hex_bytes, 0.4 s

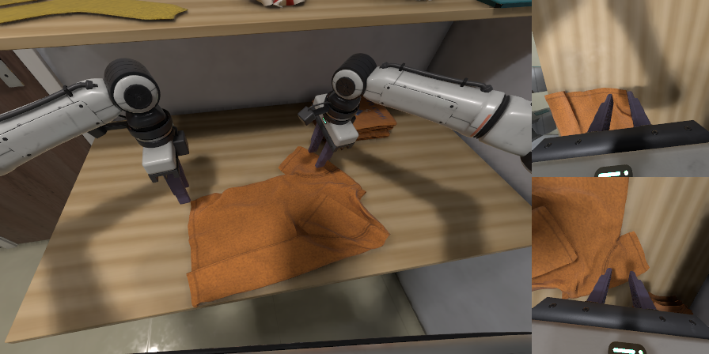R 142 460 439, -6 98 19, -30 -20 93, 40. L -192 434 302, 0 100 -2, -29 2 96, 34. Base. Head -3 52. Camera 1293, 0 78 62, 100 0 0

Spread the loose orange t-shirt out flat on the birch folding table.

8778CC91083C80C79DAF777B87B910862801752BC4800800800800800
